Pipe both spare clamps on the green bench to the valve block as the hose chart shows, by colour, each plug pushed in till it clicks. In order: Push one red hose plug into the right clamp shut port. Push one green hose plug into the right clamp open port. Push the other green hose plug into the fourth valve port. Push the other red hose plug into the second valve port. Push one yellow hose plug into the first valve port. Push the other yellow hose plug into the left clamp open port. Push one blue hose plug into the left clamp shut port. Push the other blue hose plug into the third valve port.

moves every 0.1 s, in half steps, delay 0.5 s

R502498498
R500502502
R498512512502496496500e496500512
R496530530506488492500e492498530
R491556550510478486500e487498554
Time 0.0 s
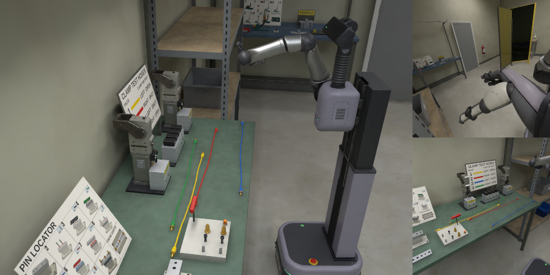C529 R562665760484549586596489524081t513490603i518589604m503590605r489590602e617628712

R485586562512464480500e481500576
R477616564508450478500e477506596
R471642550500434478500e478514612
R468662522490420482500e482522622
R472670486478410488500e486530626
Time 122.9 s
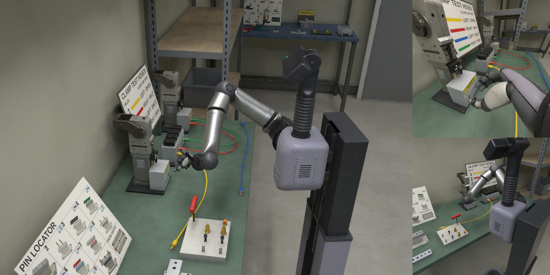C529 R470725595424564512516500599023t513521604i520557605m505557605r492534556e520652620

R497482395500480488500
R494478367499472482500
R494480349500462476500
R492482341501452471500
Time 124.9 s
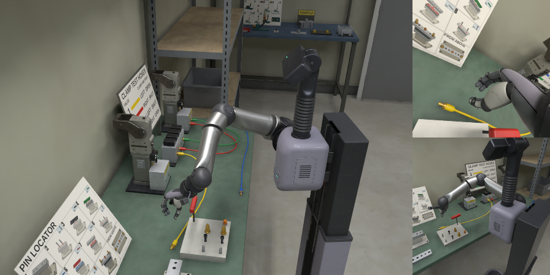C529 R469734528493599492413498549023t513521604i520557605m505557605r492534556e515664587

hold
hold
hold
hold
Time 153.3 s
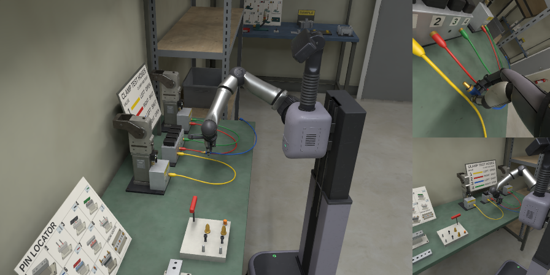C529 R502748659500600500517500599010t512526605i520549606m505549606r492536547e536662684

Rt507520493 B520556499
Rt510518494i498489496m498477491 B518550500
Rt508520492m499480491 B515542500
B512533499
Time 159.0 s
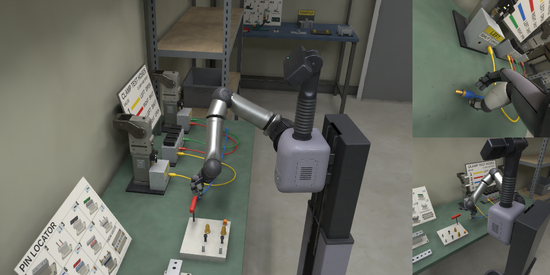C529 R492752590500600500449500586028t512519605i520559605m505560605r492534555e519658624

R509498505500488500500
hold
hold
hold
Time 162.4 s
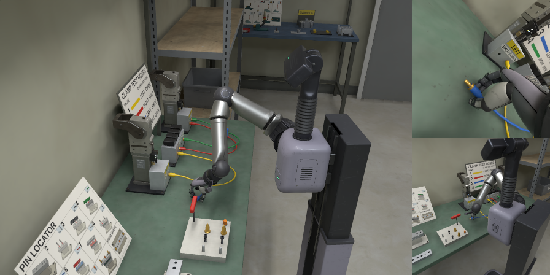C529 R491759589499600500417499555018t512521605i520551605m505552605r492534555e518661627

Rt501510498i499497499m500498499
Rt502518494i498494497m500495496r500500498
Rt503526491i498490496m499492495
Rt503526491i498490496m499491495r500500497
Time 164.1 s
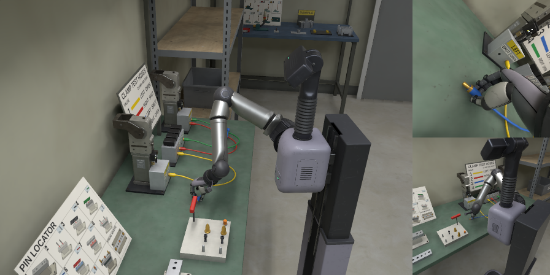C529 R491759589499600501417499556009t512525605i521547606m505547605r492534549e518661627

R499462516500544500500
R497472519500548500500
R497478519500550500500
R497482521500550500500
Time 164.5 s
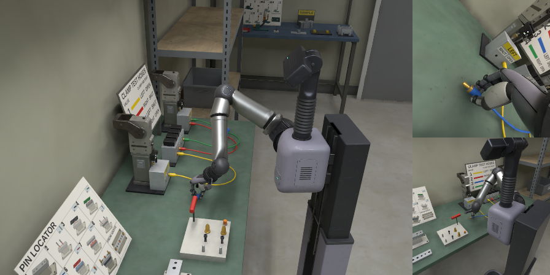C529 R491754590499600501418498558009t512525605i521547606m505547605r492535547e522657629

R497484521500550498500
R496486523500550498500
R494490523500550498500
R494492525500550500500
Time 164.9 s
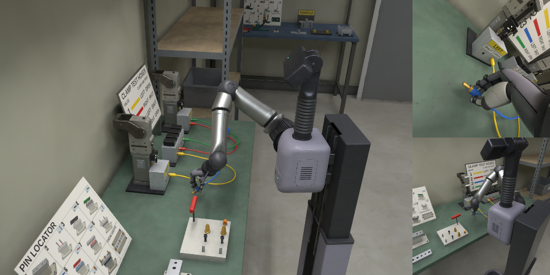C529 R491748593499600501434499575010t512525605i521547606m504547605r492536547e523654629

R492494526500550500500
R492496526500550500500
R490498526500550500500
R488504526500550500500
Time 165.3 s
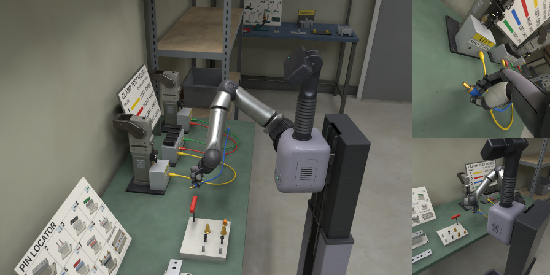C529 R490746597500600500457499590010t512525605i521547606m504547605r492536547e523655629

R486508525500548500500
R487512518500542500500i497491496m500492496
R488514512500534500500
R491510506
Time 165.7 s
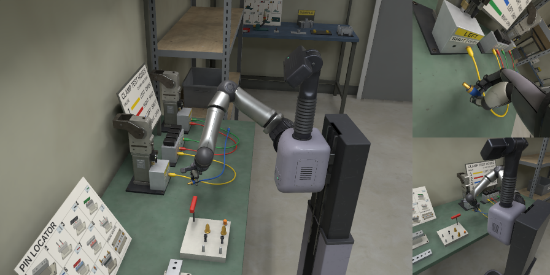C529 R488745601500600500483500599010t512525605i521547606m504547605r492536547e522656629

hold
R500502500500504500500
hold
hold
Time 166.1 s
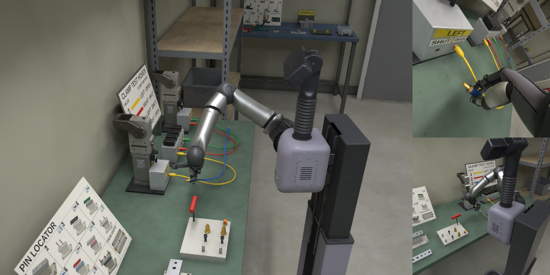C529 R486746605500600500509500600010t511525605i520547605m505547605r492536547e520659629

R502498498
hold
hold
hold
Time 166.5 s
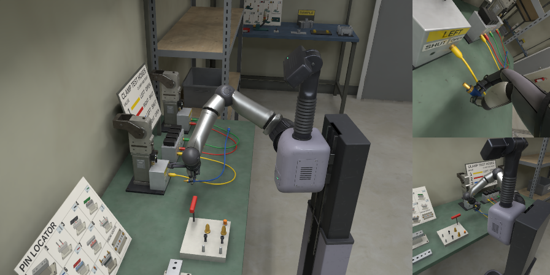C529 R485748606500600500516500599010t511525605i519547605m505547605r492536547e520660629

R501498496
hold
hold
R502498498
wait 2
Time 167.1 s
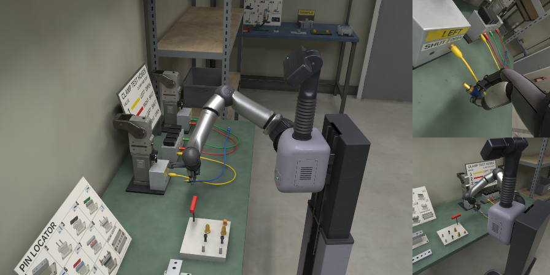C529 R485748605500600500516500599010t511525605i519547605m505547605r492536547e520660629

R484502501500506502500
R464508504501512504500
R440512506501520506500
R428514508501524506500
R428510508501520506500
R438506506t504518495
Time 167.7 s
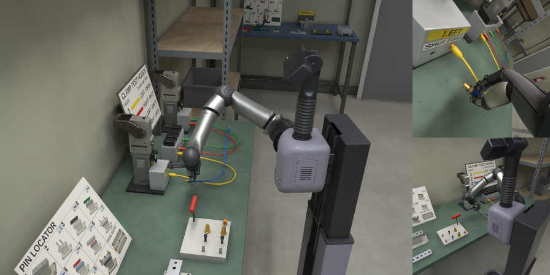C529 R485747605500600500516500599010t511525605i519547605m505547605r492536547e520660629

R452502506i499492497
R464500504
R474498504
R482498501
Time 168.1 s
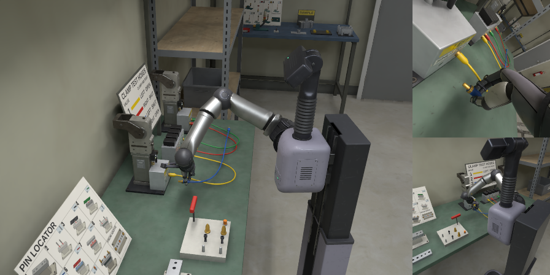C529 R475750607497600500527500596010t511525605i519546605m505547605r492536547e516665625

R486498500
R490498500
R490498500
R490496500
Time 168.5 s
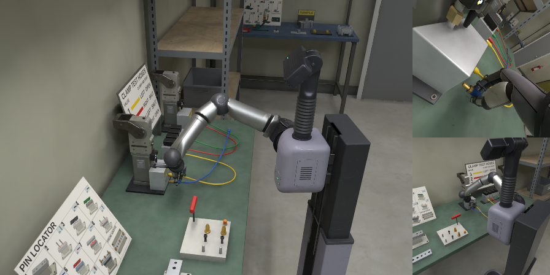C529 R468750608497600500529501596010t511525605i520546605m505547605r492536547e514667622

R490496500
R489496498t505518494i497491496m500491495
Rt505520493i497490496m500490495
Rt506522492i497489495m500489494
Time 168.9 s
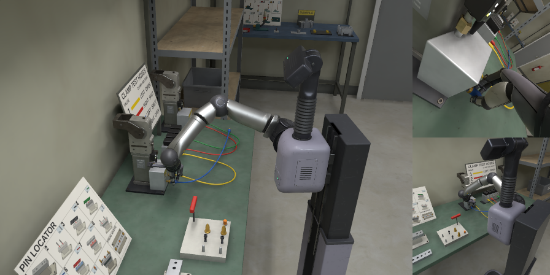C529 R466750608497600501529501596010t511525605i520547605m505547605r492536547e514668622

Rt506523491
hold
hold
hold
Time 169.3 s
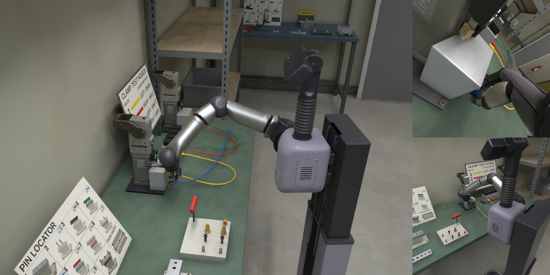C529 R465750608497600501529500596010t511525605i520547605m505547605r492536547e513669621

R496498499502494500500t505527489i498487494m497487493
R493498497502488500500t507537481i497481491m497482489
R491498495500484500500t507539479i497480490m498481488
R493498495500484502500
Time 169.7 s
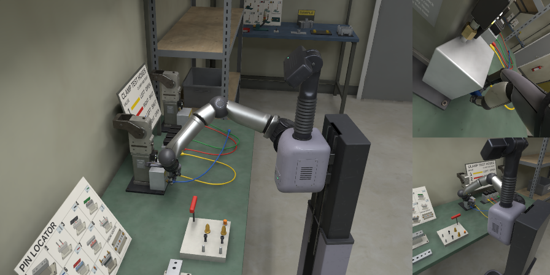C529 R464750608497600501529500596009t512525605i519547605m507547605r492536547e513669621

R491496495i496479489
hold
hold
hold
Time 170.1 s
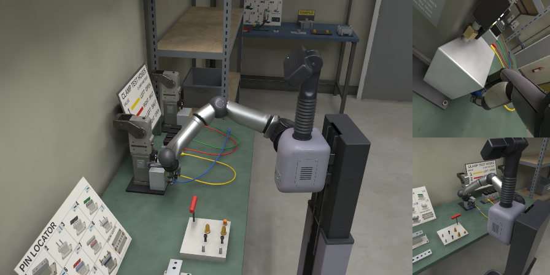C529 R464750608497600501526500597008t511526604i519547605m503546605r492536547e513669620

R493496495
R493496497
R489496496
R485496496
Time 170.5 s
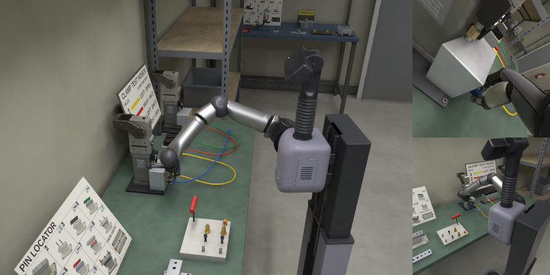C529 R464750608497600501520500598008t513526604i520547605m505547605r492536547e513669621

R481496495
R477496494
R472496492
R470496493t506539478i496480490m499482489
R468496491498498502500
R466496492498498500500
hold
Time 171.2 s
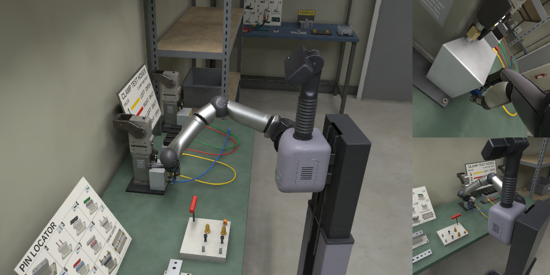C529 R463750608497600501520500598008t512526604i520547605m505547605r492536547e513669620

hold
hold
hold
R489494498501498504500
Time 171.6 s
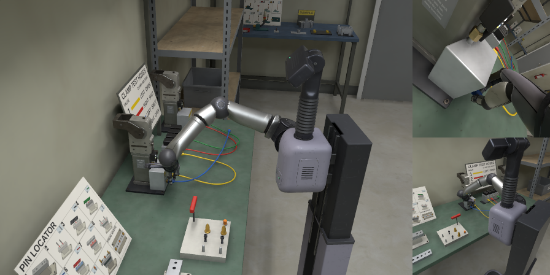C529 R462750608497600501520500598008t511528604i520549606m504548606r492536547e512670619

R500494502501498506500
R507494503
R511494504
R511496504
R509496503
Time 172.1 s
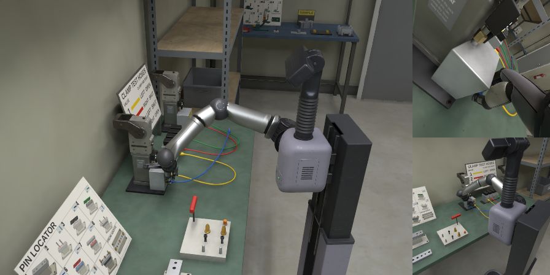C529 R461750608499600501520500598008t510529604i519550606m504550606r492536547e512671619

hold
hold
hold
Rt502520492i498489496m500490495
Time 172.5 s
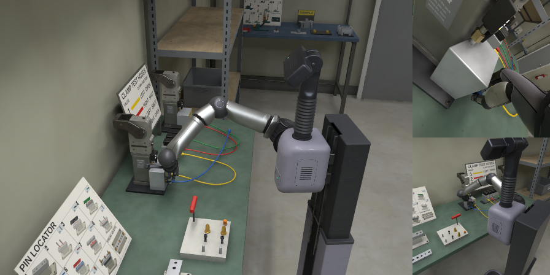C529 R462750608497600501519500598008t512528604i520549606m504549606r492536547e513668621

Rt500501500i499500500m500499500
R506496501t500499500i500502500m500501500
Rt500498500i500503500m500503500
Rt500498499i500504500m500504500
Rt499495499i500508499m500508499r500499502
Ri500506499r500499504
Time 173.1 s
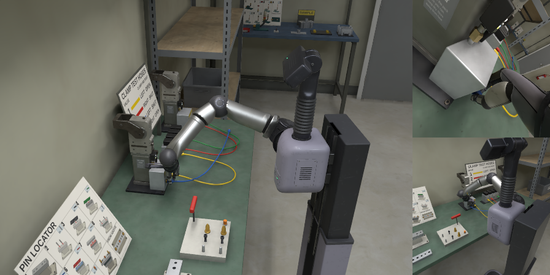C529 R462750608496600501519500598009t512527604i520549606m505548606r492536547e514668621

Rt500497500r500499504
Rt500500501i500501500m501502500r500499505
Rr500499504
R504490497t500502500r500499504
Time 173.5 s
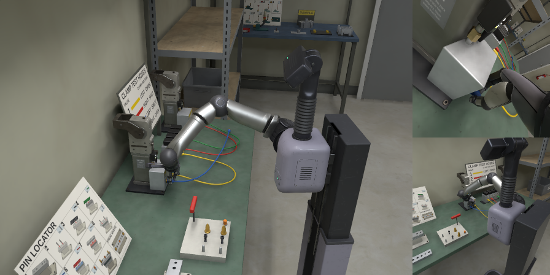C529 R463750609496600501519500598016t513523604i520553606m505552606r492536547e514668621

R506474497
R512454496501500506500
R521436494503500520500
R531428493506498536500
